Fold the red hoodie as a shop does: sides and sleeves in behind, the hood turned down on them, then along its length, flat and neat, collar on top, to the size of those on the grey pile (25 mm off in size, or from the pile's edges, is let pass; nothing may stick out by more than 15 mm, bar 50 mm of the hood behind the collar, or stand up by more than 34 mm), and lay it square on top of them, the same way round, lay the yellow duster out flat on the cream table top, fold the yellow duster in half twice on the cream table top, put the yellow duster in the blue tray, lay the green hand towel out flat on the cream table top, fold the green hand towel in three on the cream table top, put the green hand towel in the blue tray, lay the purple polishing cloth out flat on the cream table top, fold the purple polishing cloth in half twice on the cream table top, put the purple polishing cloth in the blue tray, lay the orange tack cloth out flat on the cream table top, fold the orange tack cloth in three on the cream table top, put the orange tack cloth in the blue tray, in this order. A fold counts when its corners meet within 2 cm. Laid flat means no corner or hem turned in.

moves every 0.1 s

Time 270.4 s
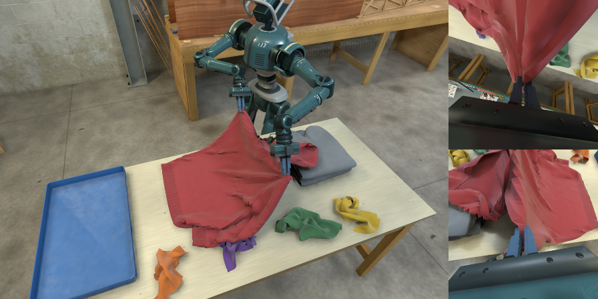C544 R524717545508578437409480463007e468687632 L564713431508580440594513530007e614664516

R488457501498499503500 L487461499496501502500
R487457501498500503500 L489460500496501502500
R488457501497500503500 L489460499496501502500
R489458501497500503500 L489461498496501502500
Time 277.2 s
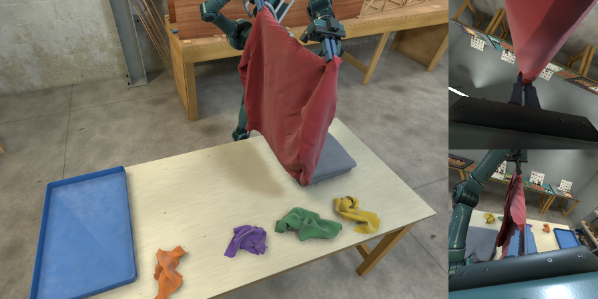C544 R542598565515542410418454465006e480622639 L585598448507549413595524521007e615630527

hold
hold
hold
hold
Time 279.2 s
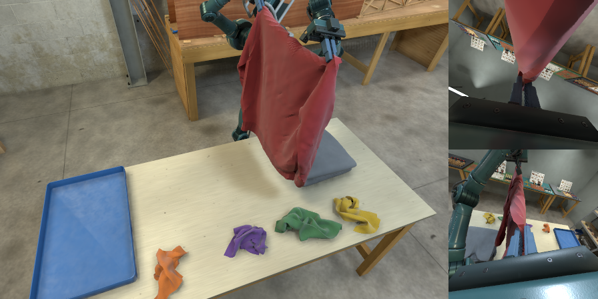C544 R542598565515542410418454465006e480622639 L585598448507549413595524521007e615630527

hold
hold
hold
hold
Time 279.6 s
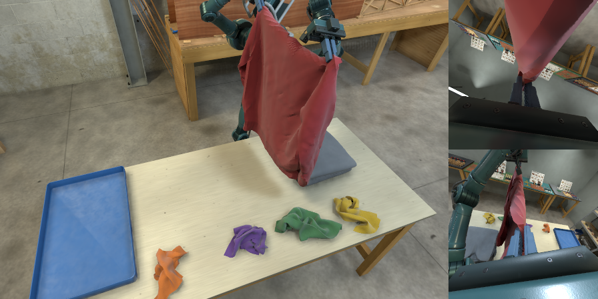C544 R542598565515542410418454465006e480622639 L585598448507549413595524521007e615630527

hold
hold
hold
hold
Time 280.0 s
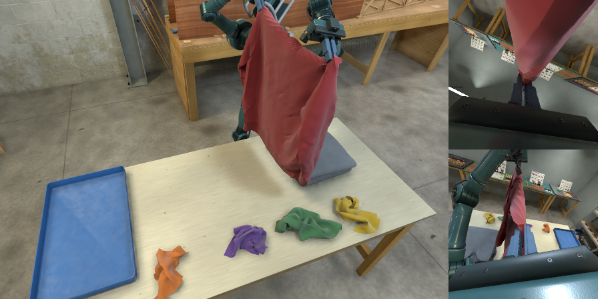C544 R542598565515542410418454465006e480622639 L585598448507549413595524521007e615630527

hold
hold
hold
R499509502501499500500 L499509499500500499500
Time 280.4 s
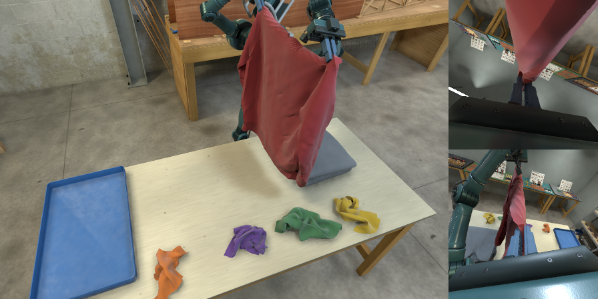C544 R542599565515542411419454465006e480622639 L585599448507549413595524521007e615630527

R499518502502499500500 L498518498501500499500
R498522501502500500500 L498523498502500499500
R497522501503500500500 L498522498503500499500
R497521502503500501500 L498522498
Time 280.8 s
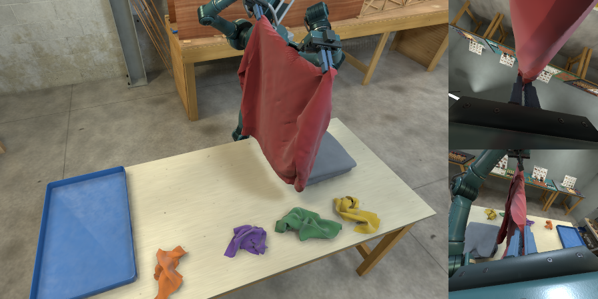C544 R542609565516546412419456462006e477627638 L583608447507552415595522522007e618635525

R496521501502500501500 L497522498502500500500
R491523499502500501500 L492524496502500501500
R486525496503500501500e489518499 L487526495502501501500
R483526496503501502500 L484526494501501501500
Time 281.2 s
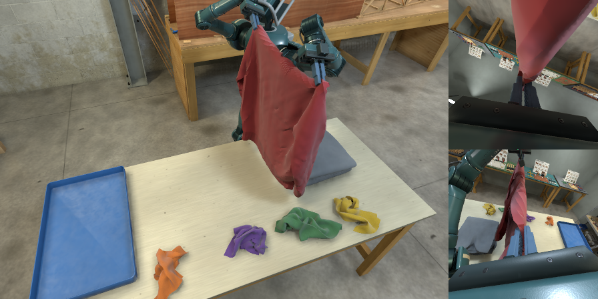C544 R538619564515549414419456461006e473633637 L579619446506555417595522521007e619641524

R482526496503501502500 L484526493501501502500
R483525497503501502500 L485526494501501502500
R482525496503501502500 L485526493501501502500
R479524494503501502500 L481526492501501502500
